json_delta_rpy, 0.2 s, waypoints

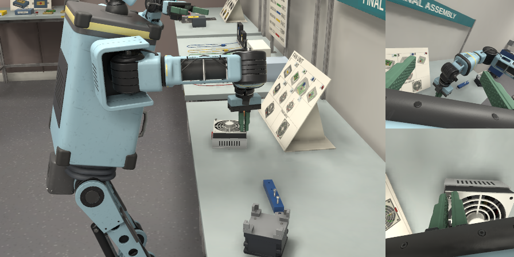R 469 -50 80, 0 0 -100, -99 14 0, 8. L 386 216 461, 49 -87 -7, -86 -49 14, 110. Base. Camera -220 -1513 756, 29 87 -39, 94 -33 -2

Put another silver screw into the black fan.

{"right": {"position": {"x": 0.0, "y": -0.1, "z": 0.0}, "rotation": {"roll": 0.0, "pitch": 0.0, "yaw": -0.2}, "grip": 0.00}, "left": {"position": {"x": 0.1, "y": 0.0, "z": -0.1}}, "base": {"forward": 0.0, "left": -0.1, "turn_left": 0.0}}
